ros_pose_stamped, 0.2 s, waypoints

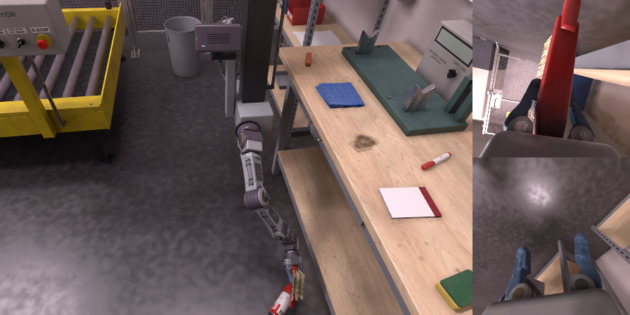R 99 -461 717, 0 0 -100, -65 -76 0, 69. L -105 716 298, -1 92 -38, -100 -1 0, 29. Base. Camera 286 1214 1658, -13 -67 -73, -99 15 4
right_pose: {position: {x: 0.0985, y: -0.4606, z: 0.7174}, orientation: {x: -0.938, y: 0.346, z: 0.000, w: 0.001}}
right_gripper: {position: 0.0689}
left_pose: {position: {x: -0.1049, y: 0.7159, z: 0.2983}, orientation: {x: -0.592, y: 0.583, z: 0.396, w: 0.390}}
left_gripper: {position: 0.0290}
base: {forward: 0.0000, left: 0.0000, turn_left: 0.000}

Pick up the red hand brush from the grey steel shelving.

left_pose: {position: {x: -0.1072, y: 0.7230, z: 0.2756}, orientation: {x: -0.597, y: 0.588, z: 0.388, w: 0.383}}
left_gripper: {position: 0.0202}
